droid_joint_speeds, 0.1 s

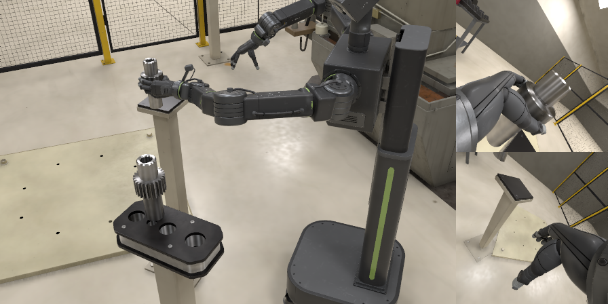R joints 120 59 -117 118 -106 55 -129, 521 -201 142, 0 0 -100, 97 26 0, 81, tips 13 -10 103, 18 89 104, 3 90 105, -11 90 102, -24 88 86. L joints 97 39 -111 91 -9 -51 -159, 732 159 225, 79 -61 -1, -61 -79 -2, 72, tips 6 4 103, 17 -81 105, 2 -80 106, -19 -64 106, -32 -64 94. Torso joints 636. Camera -143 1445 930, 35 -75 -56, -92 -39 -4

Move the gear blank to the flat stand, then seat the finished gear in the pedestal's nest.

[0.03, 0.00, 0.01, 0.00, 0.04, 0.02, -0.02, 0.00, 0.000, 0.000, 0.000, 0.000, 0.000, 0.000, 0.000, 0.000, 0.000, 0.000, 0.000, 0.000, 0.000, 0.000, 0.000, -0.04, -0.42, 0.03, -0.39, 0.09, 0.08, -0.02, 0.29, 0.000, 0.000, 0.000, 0.000, 0.000, 0.000, 0.000, 0.000, 0.000, 0.000, 0.000, 0.000, 0.000, 0.000, 0.000, -0.014]
